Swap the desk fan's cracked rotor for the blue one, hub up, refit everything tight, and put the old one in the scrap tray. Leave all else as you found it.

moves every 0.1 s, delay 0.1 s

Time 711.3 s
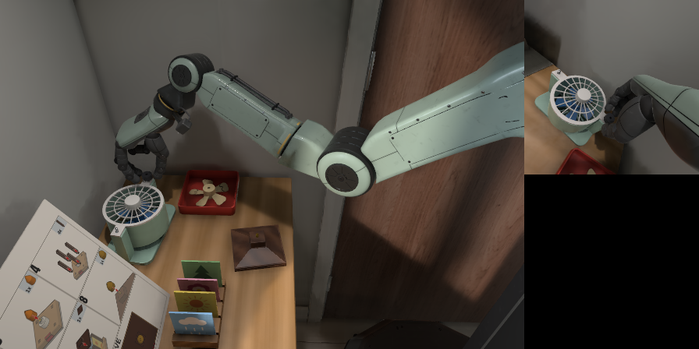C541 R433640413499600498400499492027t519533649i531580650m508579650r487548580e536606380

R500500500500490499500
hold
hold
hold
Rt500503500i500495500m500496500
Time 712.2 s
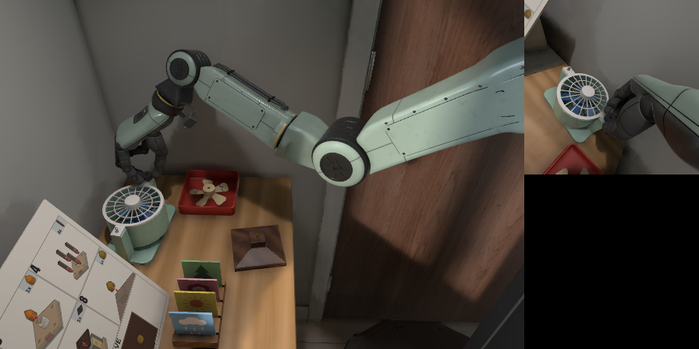C541 R433641413500600498402500480017t520538649i531573651m508574650r487548580e534603383

Rt500501500i500497499m500499499
Rt500504499i500496499m500498499r500500498
Rt500505498m500498498r500500496
Rt500506499i499495499m500496499
Rt500505499r500500496
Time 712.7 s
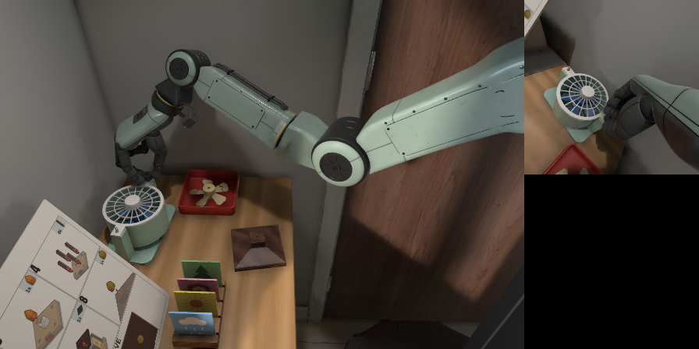C541 R433640413500600498402500480014t520539649i531572651m508573650r487548578e534603383

Rm500497499r500500497
R500500500r500500497
Rr500501497
hold
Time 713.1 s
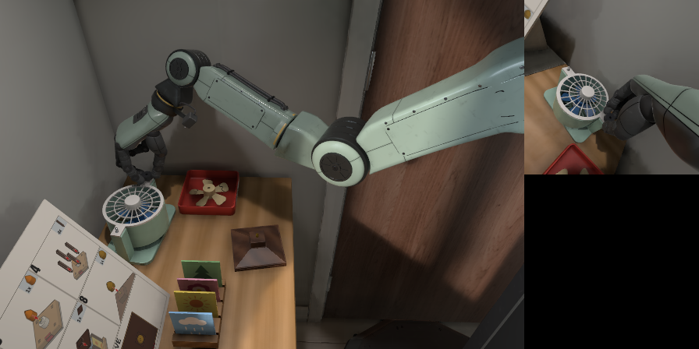C541 R433640413500600498402500480014t520539649i531571651m508572650r487548574e534603383

hold
R500500500500503500500
R500500500500507500500
R501500500500511500500
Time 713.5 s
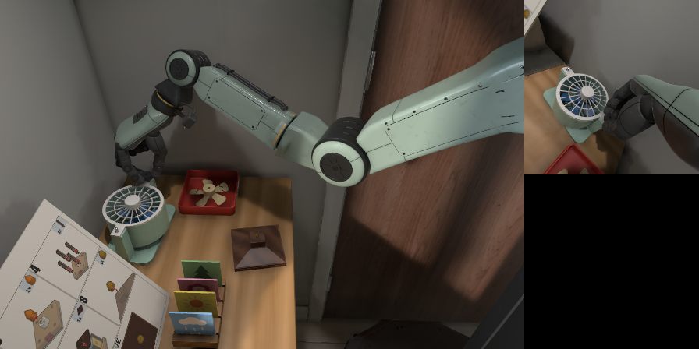C541 R433640413500600498402500482014t519539649i531571651m508572650r487549571e534603383

R501500500500514500500
R500500500500517500500
R500500500500519500500t502505498r499501500
R501500500500521500500
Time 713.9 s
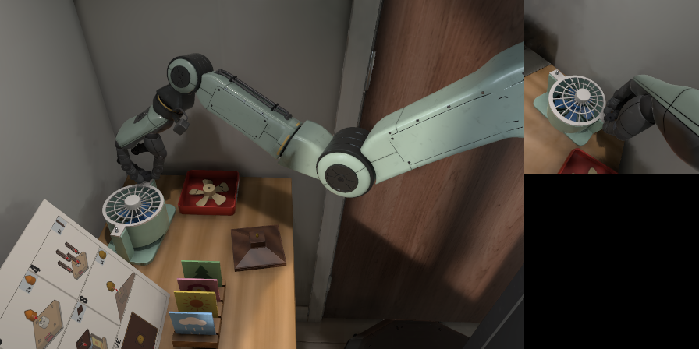C541 R433640413500600498400500503013t518539649i531571651m508572650r487549571e536607379

R500500500500522500500
R500500500501523500500
R501499499501524499500
R500499499500525499500
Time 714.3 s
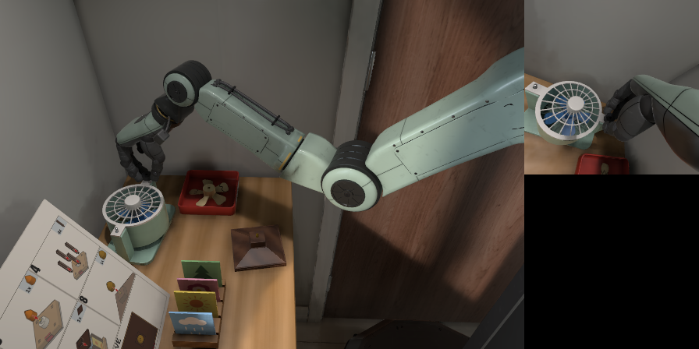C541 R433641413499600498409500541013t519539648i531571651m508572650r486550571e537610373

R500500500500526500500
R500500500500525500500
R500500499500525500500
R500499499500525500500
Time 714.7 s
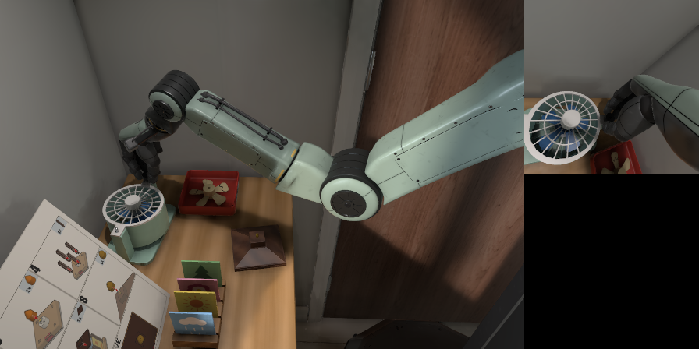C541 R433641412498600497428501569013t519539648i531571651m508572650r486550571e535610369

R500500499500524500500
R500500500500522500500
R500499499500521499500
R500499499500520499500
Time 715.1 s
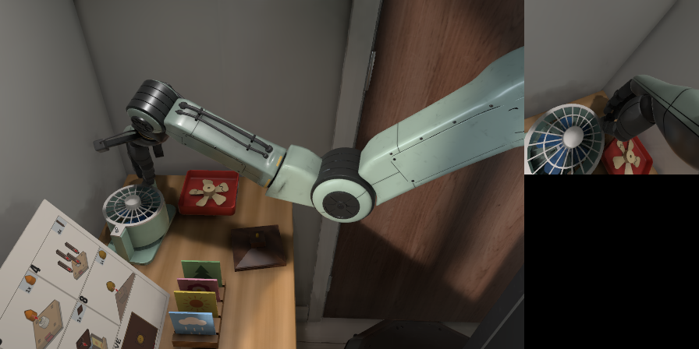C541 R432641412497600498458501591013t519539648i531571651m508572650r486550571e530607366

R500500500500517500500t502506499
R500499500500515500500
R500499499500513500500
R500500499500508500500
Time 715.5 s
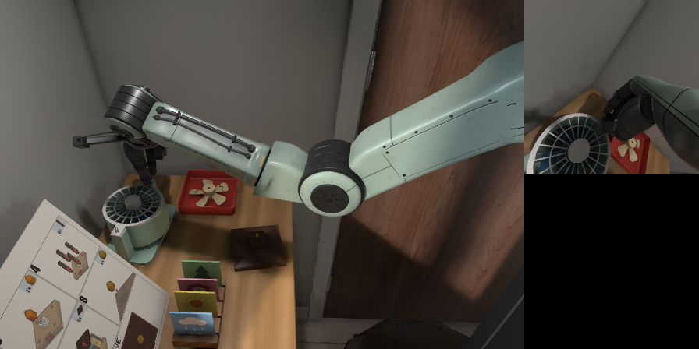C541 R432640412496600498485501599013t519539648i531571651m508572650r486550571e525601364

R500499500500503499500
R500499500500501499500
hold
hold
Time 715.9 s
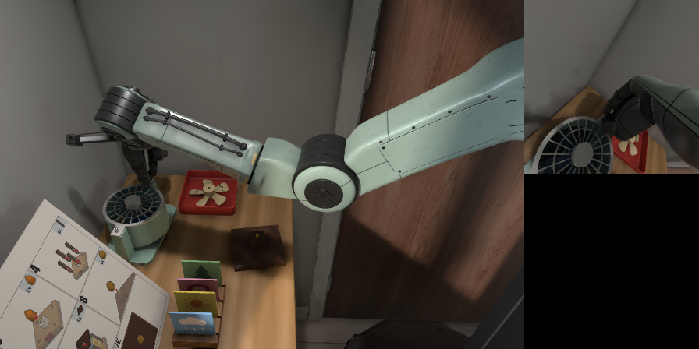C541 R432641412497600499492501600013t519539648i531571651m508572650r486550571e523599364

Rt501503500i499498499m500499500
Rt500499500i500499500m500499500
Ri500501500m500501500
hold
Rt500499500i500501500m500502500
Ri500501500
Rt500495500i500506500m500506500
Ri499508499r500499504
Rt500497500i499506499r500499506
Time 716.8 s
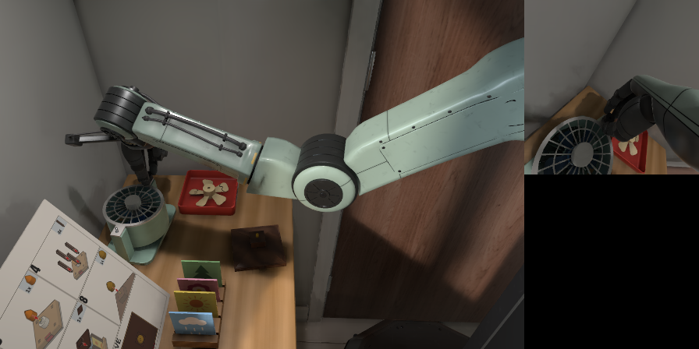C541 R432640412497600499492501600020t519536649i531574651m508575650r486550571e523599364

Rr501499506
Rr501499504
Ri500499500
hold
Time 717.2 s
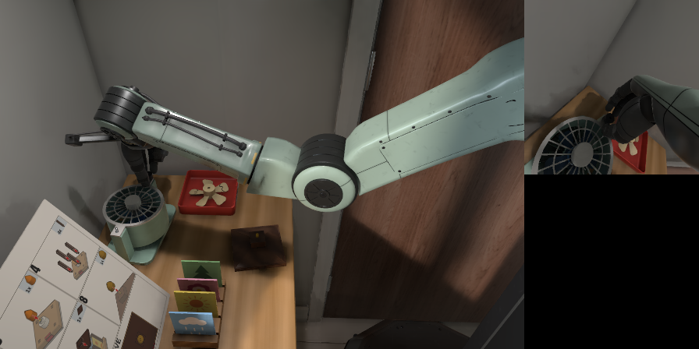C541 R432640412497600499492501600028t519533649i530580650m508579650r487549579e523599364

Rr500500501
hold
R500500500500496500500
R500500499500489500500
R501500499500483500500
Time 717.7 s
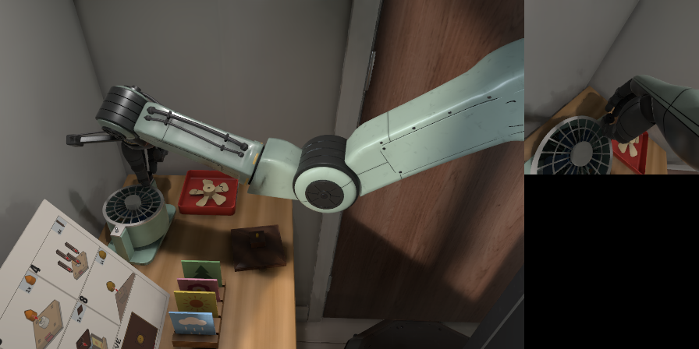C541 R432640412497600499487501599027t519533649i530579650m508579650r487548580e523600364

R501500500500478501500
R501500501500473501500
R500500501501470501500
R500500501501468501500
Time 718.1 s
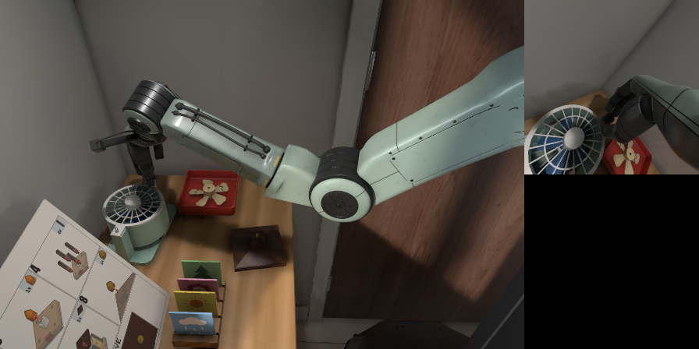C541 R433640412497600498453500588027t519533649i530579650m508579650r487548580e530606366

R501500501500467500500
R501500501500466500500
R500501501500465501500
R500501501500465501500
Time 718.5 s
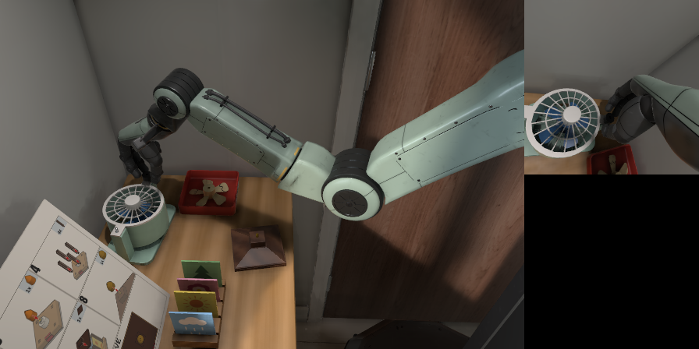C541 R433640412499600499415499553027t519533649i530579650m508579650r487548580e537611370

R501501501499467501500
R501500501499470500500
R500499501500472500500
R499499500500476500500
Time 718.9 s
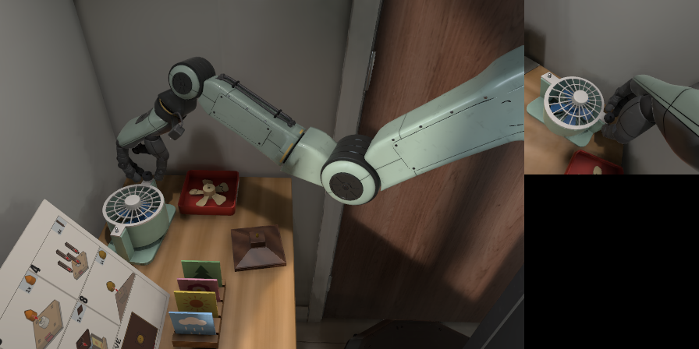C541 R434641413499600499400499506027t519533649i530579650m508579650r487548580e538609378

R499500499499480499500
R500500500499487498500
R500500500500494499500
hold
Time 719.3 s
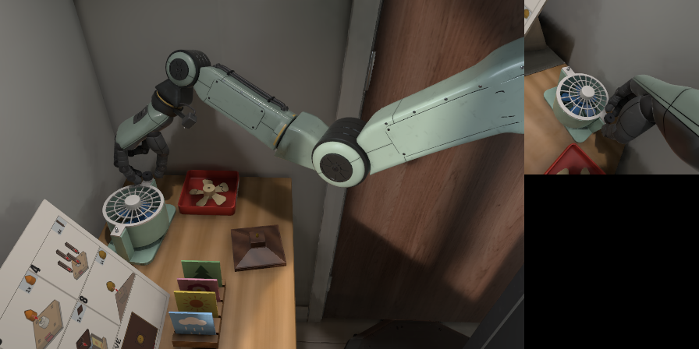C541 R434641413501600499402501480027t519533649i530579650m508579650r487548580e534603383

hold
hold
R501500500t501504500i500497500m500496500
Rt501505500i500496500m500495500
R501500500t500505500i500496500m500495500
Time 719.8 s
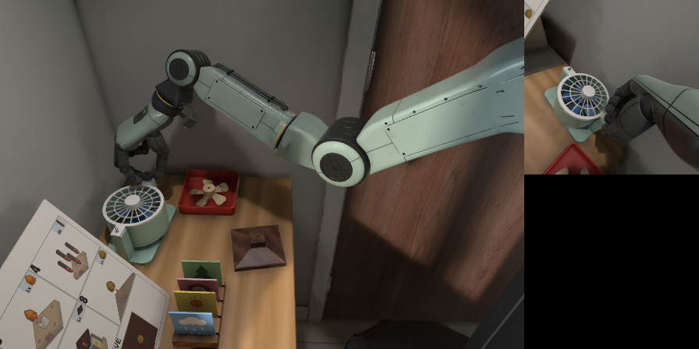C541 R434641413501600499402501480023t519535649i530577650m508577650r487548580e534603383

Rt500504500i500495500m500495500
Rt500504500i500495500m500499499
Rt500504500i500495500m500500499
Rt500501500i500499500m500497499
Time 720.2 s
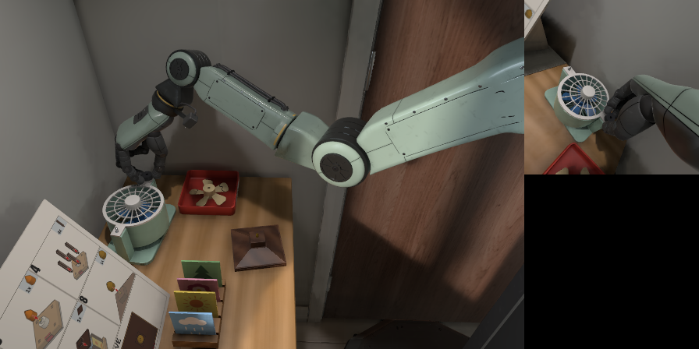C541 R434641413501600499402501480016t520539649i531573650m508575650r487548580e534603383

Rt500503499i500499499m500495499r500500497
R500500500500501500500r500500496
R501500500500505500500m500496499
R501500500500509500500m500497499r500500497
R500500500500513500500i499498499r500501497
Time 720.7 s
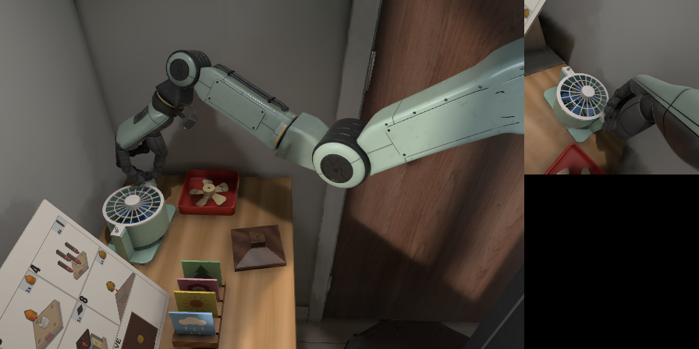C541 R434641413501600499401501483015t519539649i531573650m508574650r487549576e535604383

R500500500500516500500t501503499
R500499500500518500500r500501498
R500499500500520500500t501504499m500496499
R501500500500522500500r500501498
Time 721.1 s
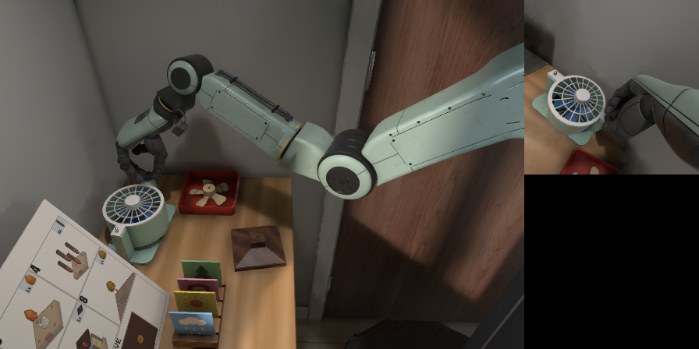C541 R434641413500600498400501507015t520539648i530573650m508574650r487550573e537608379

R501500500500523500500m500497499
R500500499501524500500
R500500499501524500500
R500500500500525500500
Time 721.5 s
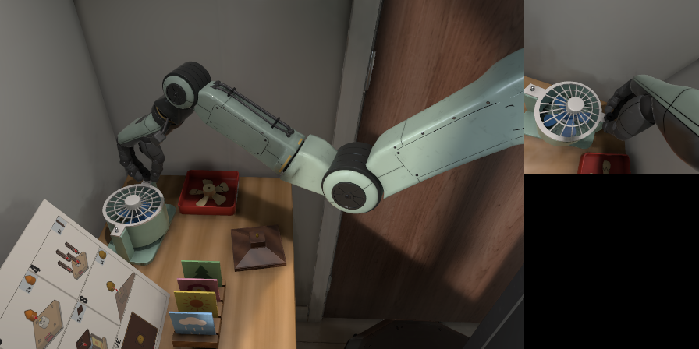C541 R433641412499600498409500541014t520540648i531573650m508573650r487551571e538610373

R500500500500526499500
R500499500500525499500
R500499500500525500500
R500500500500524500500
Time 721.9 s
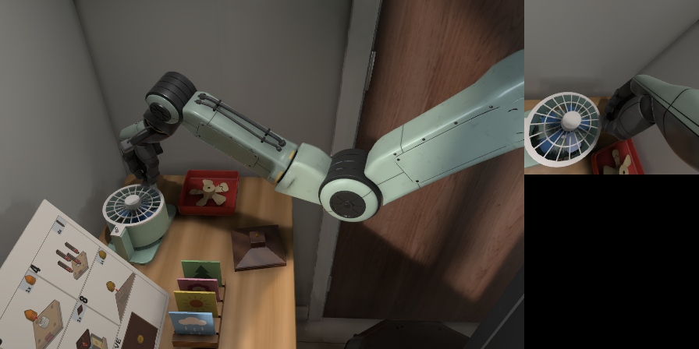C541 R433641412499600497432501573014t520540648i531573650m508573650r487551571e535610369

R501500499500523500500
R500499499500522500500
R500500500500521500500
R500499500500519500500
